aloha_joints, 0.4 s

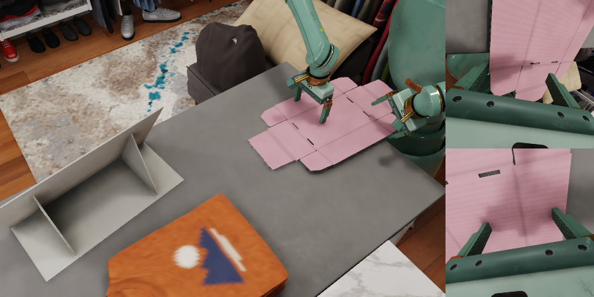R joints 103 33 -113 106 -117 79 52, 481 -124 16, 0 1 -100, -2 -100 -1, 110. L joints 78 44 -92 133 87 -68 102, 346 54 38, -4 -53 -85, -7 -84 53, 101. Torso joints 255. Base. Camera 1216 447 925, -36 -51 -78, -82 57 0
[1.363, 0.760, -1.597, 2.315, 1.511, -1.180, 1.789, 0.92, 1.801, 0.573, -1.973, 1.842, -2.044, 1.382, 0.908, 1.00, 0.255, 0.000, 0.000, 0.000]

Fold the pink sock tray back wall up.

[1.468, 0.678, -1.607, 2.293, 1.611, -1.281, 1.889, 0.82, 1.799, 0.570, -1.976, 1.836, -2.044, 1.383, 0.905, 1.00, 0.255, 0.000, 0.000, 0.000]
